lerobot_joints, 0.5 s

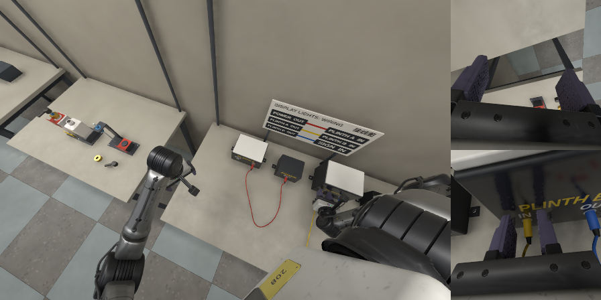R joints -36 59 -53 100 -44 -89 -24, 39 -516 879, 45 -76 -47, -86 -51 1, 31. L joints 39 7 -53 100 39 -115 63, 449 -4 1094, 0 0 -100, 0 100 0, 94. Torso joints 571. Base. Camera 209 -37 1699, 35 -26 -90, -60 -80 0
{"right_j1.pos": -36.2, "right_j2.pos": 58.8, "right_j3.pos": -53.2, "right_j4.pos": 100.1, "right_j5.pos": -43.6, "right_j6.pos": -89.1, "right_j7.pos": -23.8, "right_grip.pos": 33, "left_j1.pos": 39.2, "left_j2.pos": 7.5, "left_j3.pos": -53.2, "left_j4.pos": 99.7, "left_j5.pos": 38.7, "left_j6.pos": -115.1, "left_j7.pos": 62.7, "left_grip.pos": 100, "t1.pos": 571.5, "forward.pos": 0.0, "left.pos": 0.0, "turn_left.pos": 0.0}

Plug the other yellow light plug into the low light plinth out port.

{"right_j1.pos": -41.5, "right_j2.pos": 57.8, "right_j3.pos": -58.7, "right_j4.pos": 110.9, "right_j5.pos": -55.4, "right_j6.pos": -99.0, "right_j7.pos": -29.9, "right_grip.pos": 33, "left_j1.pos": 39.1, "left_j2.pos": 7.5, "left_j3.pos": -53.2, "left_j4.pos": 99.8, "left_j5.pos": 38.7, "left_j6.pos": -115.1, "left_j7.pos": 62.7, "left_grip.pos": 100, "t1.pos": 571.4, "forward.pos": 0.0, "left.pos": 0.0, "turn_left.pos": 0.0}
